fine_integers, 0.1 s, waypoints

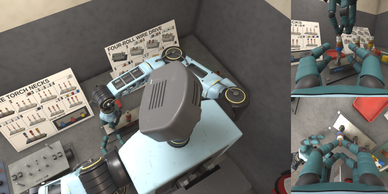R 340 116 182, 0 0 -100, 59 -81 1, 3, tips 18 -8 132, 19 12 132, -19 6 130, -19 -5 130. L 290 151 120, 90 -38 22, -39 -92 0, 42, tips 19 29 131, 19 -30 132, -19 -29 131, -19 29 131. Base. Camera -88 165 1079, 45 -23 -86, -49 -87 -2
33967,11638,18169,29824,9732,54,341,1837,-791,13158,1857,1171,13164,-1857,620,13038,-1857,-490,13038,29012,15122,11959,17552,-3551,21909,4216,1858,2876,13111,1857,-2960,13153,-1857,-2864,13143,-1857,2891,13106,0,0,0

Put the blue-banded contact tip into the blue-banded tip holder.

33730,12145,18073,30894,5357,27,0,1847,277,12677,1857,-629,12342,-1857,-569,12439,-1857,741,12459,29007,15109,11961,17549,-3551,21909,4194,1858,2882,13107,1857,-2923,13147,-1857,-2842,13113,-1857,2921,13108,-1,8,-3
